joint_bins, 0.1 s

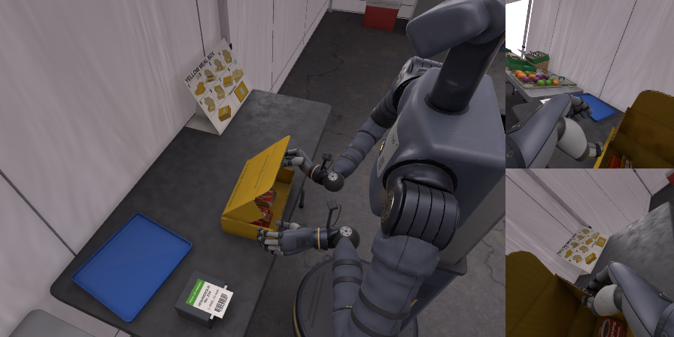R joints 7 38 -70 107 114 89 15, 441 -194 901, 96 26 -8, 26 -97 -2, 0, tips 15 38 125, 21 53 126, 4 53 126, -13 52 121, -27 49 109. L joints 4 38 -78 123 112 91 -27, 372 117 925, 82 -36 -45, -51 -81 -29, 56, tips 15 -11 124, 21 -82 125, 4 -82 125, -13 -83 121, -27 -85 109. Torso joints 780. Base. Camera 218 621 1759, 25 -63 -73, -94 -34 -3

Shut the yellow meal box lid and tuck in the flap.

128 128 128 128 128 128 128 0 128 128 128 128 128 128 128 128 128 128 128 128 128 128 128 133 135 128 134 138 124 116 149 128 128 128 128 128 128 128 128 128 128 128 128 128 128 128 128 128 128 128
